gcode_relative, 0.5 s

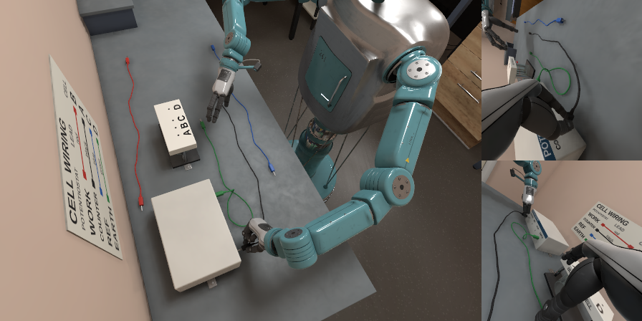R 526 -11 1003, 24 24 -94, 66 67 34, 96, tips 15 -12 123, 21 106 124, 4 106 125. L 600 418 927, 46 11 -88, 6 98 16, 1, tips 16 -35 124, 16 -58 125, 6 -45 63. Base. Camera 725 553 1711, -24 -44 -87, -92 38 6

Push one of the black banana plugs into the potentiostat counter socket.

T2 G91 G1 X2.8 Y-0.2 Z0.3 A0.0 B0.0 C0.0 S0.0
